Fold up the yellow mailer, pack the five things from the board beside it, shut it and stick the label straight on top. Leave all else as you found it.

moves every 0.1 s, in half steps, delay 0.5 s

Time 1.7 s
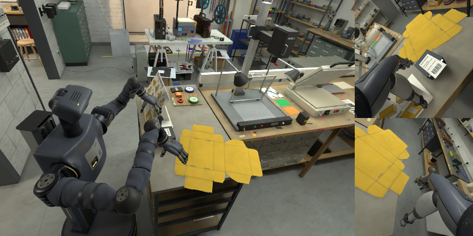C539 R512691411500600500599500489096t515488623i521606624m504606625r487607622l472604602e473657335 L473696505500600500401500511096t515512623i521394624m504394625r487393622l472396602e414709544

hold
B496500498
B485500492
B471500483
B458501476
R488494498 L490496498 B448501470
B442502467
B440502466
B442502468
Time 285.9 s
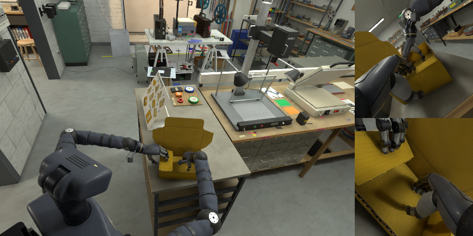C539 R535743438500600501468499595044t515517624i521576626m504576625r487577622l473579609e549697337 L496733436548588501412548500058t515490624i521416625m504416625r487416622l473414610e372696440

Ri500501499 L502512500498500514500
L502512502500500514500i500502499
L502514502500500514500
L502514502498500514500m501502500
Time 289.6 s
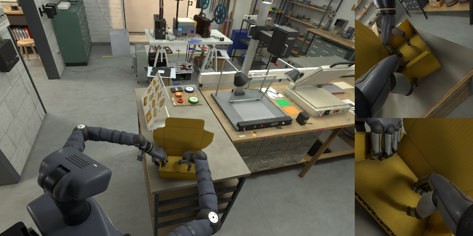C539 R535743438500600500468500595045t514517624i521576625m504577625r487577622l473579609e549697337 L494742436507600500400507500003t516455619i520437624m504436624r488434620l472433609e387692444

L494500502t504472483i500523491m500513495
Rm499500500
Lt505471482i501524490m501514494
Rt500500501m500499500
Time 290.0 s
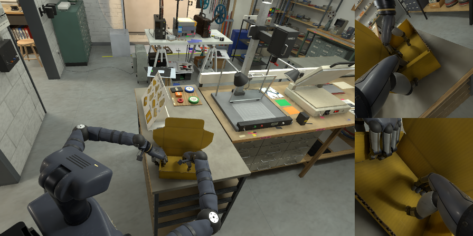C539 R535743438500600500468500595045t515517624i521577626m504577625r487577622l473579609e549697337 L493741435507600500400507500003t516455620i519437625m504436624r488435621l472435610e386692444

Ri499499500
hold
hold
Rt499498500
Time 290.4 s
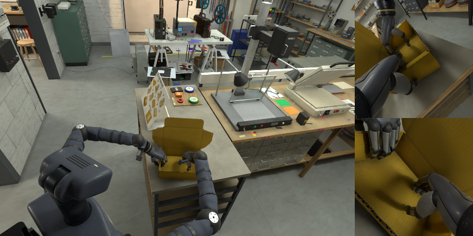C539 R535743438500600500468500595043t516518624i521577626m504576625r487577622l473579609e549697337 L493741435507600500400507500002t515455620i516437625m504437625r487436621l472436609e386692444

Rm500501500 Lt505471482i503524490l500502500
Rt498498500
hold
Rt498498500i501499499 L498502504
L498506504
L498508504
Rt498497500i500501500 L498510504
Ri500501501m500499500 L498512504
hold
Rt497497500
hold
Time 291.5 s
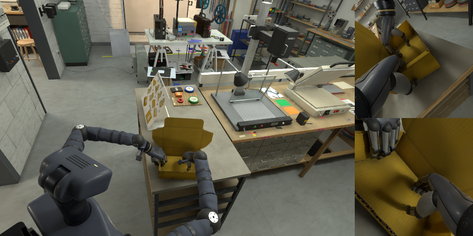C539 R535743438500600500468500595043t516518624i521575625m504577625r487577622l473579609e549697337 L493742435508600500400508500002t515455620i516438625m504437625r487436621l471436609e386692444

hold
Rt497496501i500501500 L502508504t502484493i502514496m500507497r500501500
L506504504t500501500i500501500m500501500r500501500l500501500
L510502504t500501500i499498500m500498500r500498500l500498500
L514500504t500501500i499497500m500497500r500497500l500496500
L512500504t500501499i499496500m500496500r500495500l500495500
Rt499497500 Lt499511500i500492500m500492500r500492500l500491500
Rt500497500 Lt499521501i502487500m500488500r500488501l500488500
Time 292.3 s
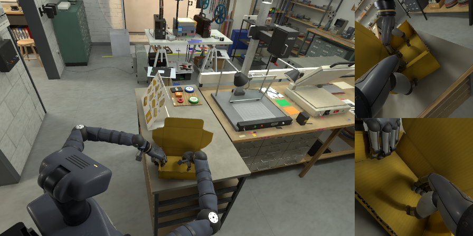C539 R535743438500600501469500595043t515518624i521576625m504576625r487577622l473579609e549697337 L493741435508600500400508500003t515456621i517438625m504437625r487436621l471436609e386692444

Ri500499500 Lt500524502i502491500m500492500r500492501l501491500
Lt500513502i503496500r500497500
Rt500497500m500501500 Lt500503501i503500500
R504514498 L502500500t500499501
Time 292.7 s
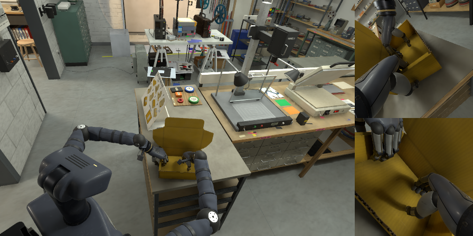C539 R534743438500600500468500595044t514517625i521577625m504576625r487577622l473579609e548697337 L494741436507600500400507500013t515462622i516434625m504433625r487432621l471432609e388692444

R504506498t501497500 L502490500
R504494498 L502478500
R504478498t501498501i499499500 L502468500
R502460498500502500500t500502500 L500460500
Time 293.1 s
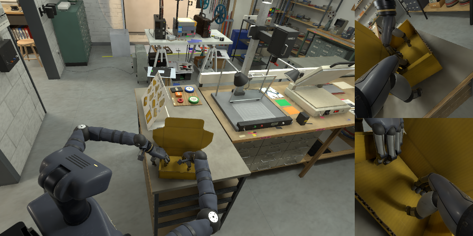C539 R535743438500600500468500595044t514517624i521576625m504576625r487577622l473579609e549697337 L495741436507600500400507500045t515484624i519424625m504424625r487423621l472421610e388692445

R502450494t500503500 L498452498
R502450492500504500500i500501500 L496448498
R502452486500508500500 L496450498
R501456478500510500500 L492452500
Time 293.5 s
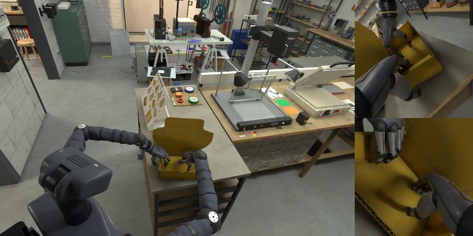C539 R535741438500600500468500595047t515514624i521576625m504577625r487577622l473579609e549696337 L495737436507600500400507500043t515483624i521424625m504424625r487424621l472421610e388690445

R503460472500514500500 L482456498500498498500
R501462466500516500500 L472462497500496496500
R501470460500518500500 L462470495500494496500
R501478456500518500500 L454476495500494496500
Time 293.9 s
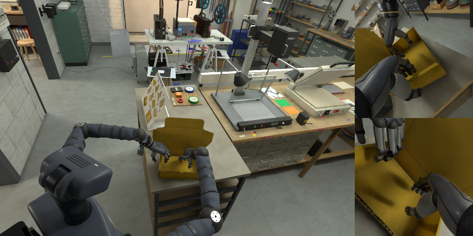C539 R536732437500600500471500596045t515517624i520576625m504577625r487577622l473579609e551692335 L494728436507600500400507500043t515483624i521424625m504424625r487424621l472421610e388686445

R501488454500518500500 L452480495500494496500
R499496454498516500500t500502500 L450480495500494496500
R499510460498514500500t500501500i500499500m500499500 L448482495500494496500
R501520468500512500500i501500500m501500500r500499500l500499500e511502470 L448482493500494496500
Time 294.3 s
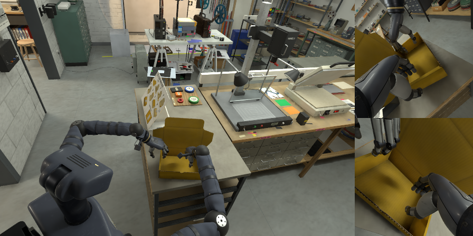C539 R536723430500600500481500598045t515517624i521576625m504577625r487577622l473579609e556688328 L490719435509600500400509498043t515483624i521424625m504424625r487424621l472421610e382683444

R501532478500508500500t500505499i500497500m500499500 L448480493500494496500
R502540486t500502500m500497500r500498500l500497500 L450478495500494496500
R502546492t501509499i500496500m500498500 L452480497500494498500
R502542498t500501500i500498500m500498500r500497500l500497500 L458484497500494498500
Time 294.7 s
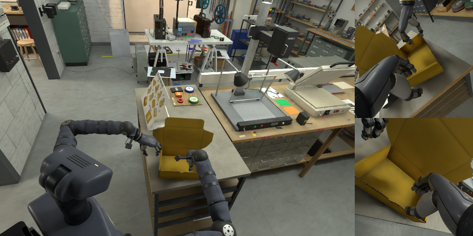C539 R536721421500600500494500600044t515518624i521576625m504577625r487577622l473579609e560688320 L479714434512599501401512493043t515483624i521424625m504424625r487424621l472421610e369682441

R500534500t500504500i500497500 L466488497500496498500
R498524500t499497500i501500500m500498500 L474492497500496498500
R498514500i500501500m500499500
Rt500497500i500501500
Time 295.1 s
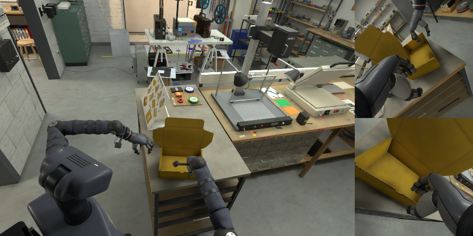C539 R536729416501600500499500600038t515521624i521574625m504574625r487575622l473577609e561691316 L468710433516599502402516488043t515483624i521424625m504424625r487424621l472421610e357680436

L500500500
hold
hold
hold
